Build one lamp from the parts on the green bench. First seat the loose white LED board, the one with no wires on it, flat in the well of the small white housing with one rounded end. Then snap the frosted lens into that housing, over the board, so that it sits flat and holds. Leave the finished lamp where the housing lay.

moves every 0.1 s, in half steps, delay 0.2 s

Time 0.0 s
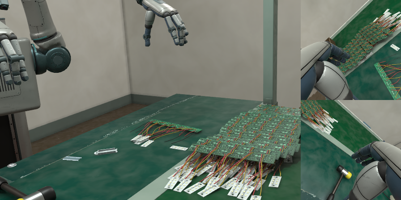C514 R425523424500600500576500435093t515490622i521603619m504605623r487605619l472601598e320477453 L508517502500600500423501564093t515510622i521397619m504395623r487394619l472398598e407459532

hold
Lm500501500
Li498500500m500515501r500508502l500502501
Li496500500m500539494r500536501l501519507
Li495500500m501557477r501558485l504543503
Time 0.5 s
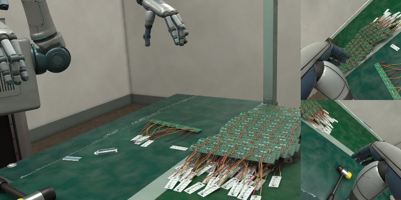C514 R425523424500600500576500435093t515490622i521603619m504605623r487605619l472601598e320477453 L508517502500600500423501564093t515510622i521397619m504396623r487395619l472399598e407459532

Lm502550466r503559464l508560482
Lm502528471r504537462l509547467
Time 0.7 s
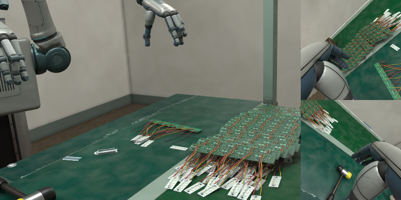C514 R425523424500600500576500435093t515490622i521603619m504605623r487605619l472601598e320477453 L508517502500600500423501564080t515510622i517397619m504435617r487431620l473420605e407459532

Lr503515473l506524471
Lm501503494l503506488
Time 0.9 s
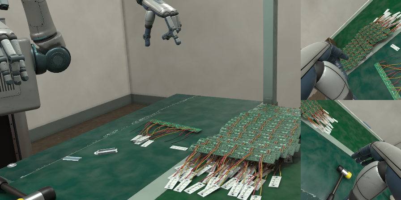C514 R425523424500600500576500435093t515490622i521603619m504605623r487605619l472601598e320477453 L508517502500600500423501564067t515510622i516397619m506461593r490464591l479461587e407459532

Lt500499500i500501500m500501498r500501494l502502494
L503510481500508500500t500488500i499511503
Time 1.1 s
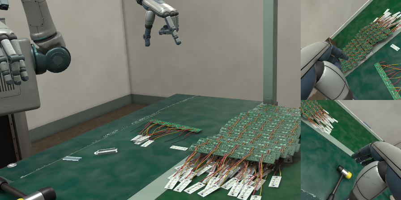C514 R425523424500600500576500435093t515490622i521603619m504605623r487605619l472601598e320477453 L508517502500600500423501564065t515510622i516397619m506463588r491468581l481467574e407459532

L508524454501520498500t500488500
L512534439501528498500t500489500
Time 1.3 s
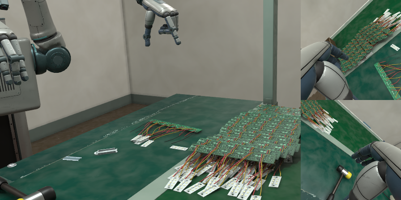C514 R425522424500600500576500435093t515490622i521603619m504605623r487605619l472601598e320477453 L508518501500600500423501564064t515509622i516398619m506463587r491468579l481468572e407459532

L511536438501532498500t500491495i500507499
L511538441501536498500t500489487i500511489
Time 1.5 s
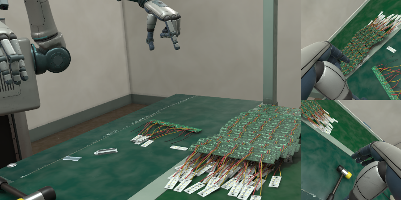C514 R425523424500600500576500435093t515490622i521603619m504605623r487605619l472601598e320477453 L509522494501600500432500573048t515498622i515407621m506463587r491468578l481468571e413459532

L510540442500536497500t500491487i501513484e556506495
L510542442498536499500t501491489i501509486e556510493
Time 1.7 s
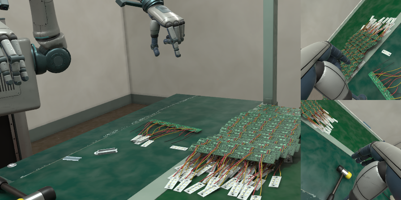C514 R425523424500600500576500435093t515490622i521603619m504605623r487605619l472601598e320477453 L511526487501600501442500582038t515491617i515413619m506463587r491468578l482468571e419459532

L508542444498536499500t502489493i502509493
L510542445500536497500t502488496i502510498
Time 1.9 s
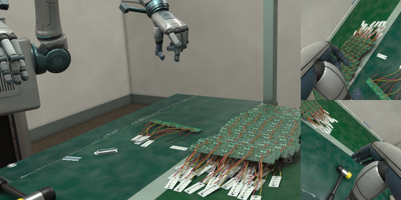C514 R425522424500600500576500435093t515490622i521603619m504605623r487605619l472601598e320477453 L512531481502600501454500589028t516485609i516421608m506463587r491468578l482468571e425460531

L509542450500534497500t501489498i501510499
L507542451500534497500t500496499
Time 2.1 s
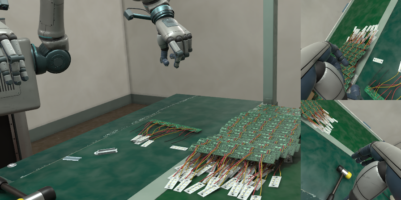C514 R426523424500600500576500435093t515490622i521603619m504605623r487605619l472601598e320477453 L513535475503600501467500594018t517478605i517427606m506463587r491468578l482468571e432462531

L509544450500534497500i500504499
L510548451500534497500
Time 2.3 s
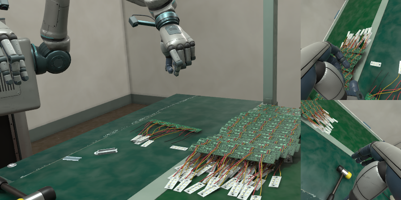C514 R425522424500600500576500435093t515490622i521603619m504605623r487605619l472601598e320477453 L514540469504600501480500598010t517473604i517432605m506464587r491468578l482468571e438464530

L509550452498536499500t500499500i500502500
L509550452498536499500t500498500i500501500e553546474
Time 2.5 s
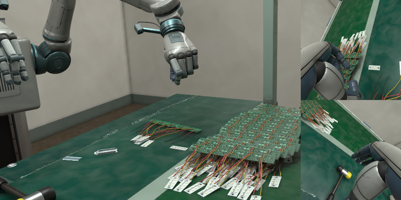C514 R425522424500600500576500435093t515490622i521603619m504605623r487605619l472601598e320477453 L515545464505600501493500600010t517473604i518433605m506464587r491468578l482468571e445468528

L508550454500534497500t500495498i501506497m500501498r500501498l501500499
L506552456500534497500t500499500i500501500m500500499r500501500l501500500
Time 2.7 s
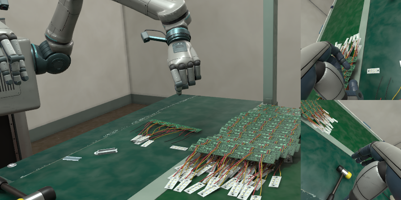C514 R426522424500600500576500435093t515490622i521603619m504605623r487605619l472601598e320477453 L516551458505600500507500600009t517472604i518434605m506464587r491468578l482468571e451473525

L508552460497534497500t501494498i501506498m500501498r500501498l501500499
L508556462497536497500t500500501i499497502m500500501r500500501l501499501
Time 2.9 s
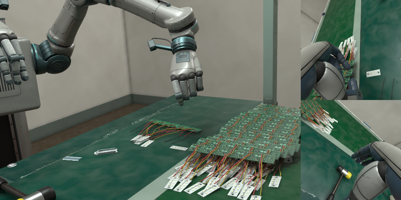C514 R425523424500600500576500435093t515490622i521603619m504605623r487605619l472601598e320476453 L516556453506600499520499598004t517470603i518437604m506464586r491469577l482468570e456479522

L508556462500536497500i499497501
L506554465500532497500
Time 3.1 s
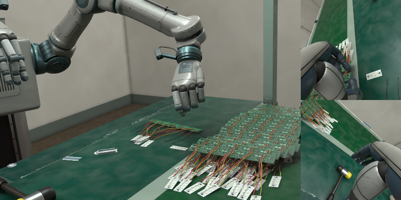C514 R426522424500600500576500435093t515490622i521603619m504605623r487605619l472601598e320477453 L517562449507600497533500594002t518468603i518438604m506464585r491469577l482468570e461486519

L504550474498528499500i500499500
L502534486498518499500r500500499
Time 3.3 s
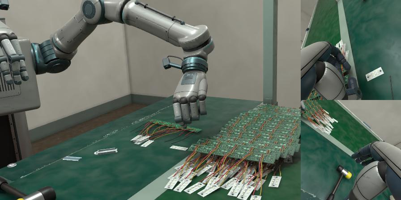C514 R426523424500600500576500435093t515490622i521603619m504605623r487605619l472601598e320476453 L518568445507600497545499589005t517469604i518435605m506464587r491469579l482468570e465494516

L501514496498508499500
hold
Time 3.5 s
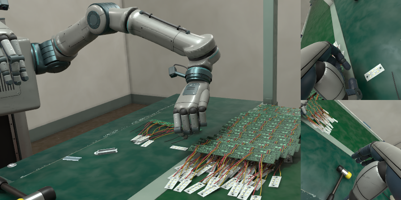C514 R426523424499600500576500435093t515490622i521603619m504605623r487605619l472601598e320477453 L518573443507600496552500585005t517469604i518435605m506464587r491469579l482467570e467500515

hold
L499498502
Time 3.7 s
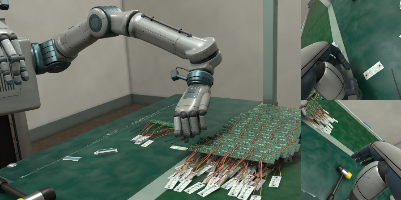C514 R426522424500600500576500435093t515490622i521603619m504605623r487605619l472601598e320477453 L518573443508600495553500585005t517470604i518435605m506464587r491469579l482467570e467501515

L490494515
L478488529
